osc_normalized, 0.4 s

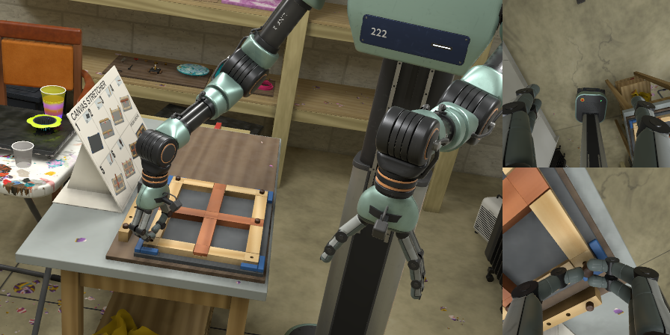R 397 -455 58, 0 0 -100, 98 -18 0, 4, tips 0 -12 129, 12 9 131, -12 9 131. L 640 93 340, 0 0 -100, 0 -100 0, 126, tips 0 75 145, 12 -74 147, -12 -74 147. Base. Camera 1463 177 891, -84 -32 -45, -41 90 13

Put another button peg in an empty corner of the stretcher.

[-0.004, 0.002, 0.032, 0.000, 0.000, 0.000, 1.00, 0.000, 0.000, 0.000, 0.000, 0.000, 0.000, 0.000, 0.000, 0.000, 0.000, 0.000, 0.000, 0.000, 0.000, 0.000, -1.00, 0.000, 0.000, 0.000, 0.000, 0.000, 0.000, 0.000, 0.000, 0.000, 0.000, 0.000, 0.000]
